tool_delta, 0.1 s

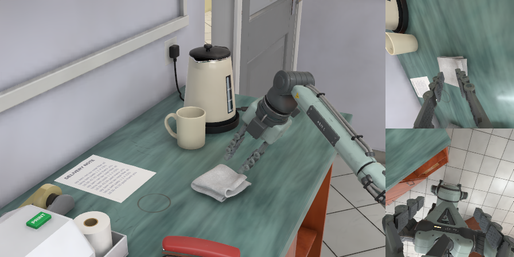R 610 355 1164, 0 100 0, 95 0 30, 116. L 97 530 942, -37 86 34, 69 50 -51, 31. Camera 614, 0 43 90, 100 1 0

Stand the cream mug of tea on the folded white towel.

R500500500 L518470502500501477533
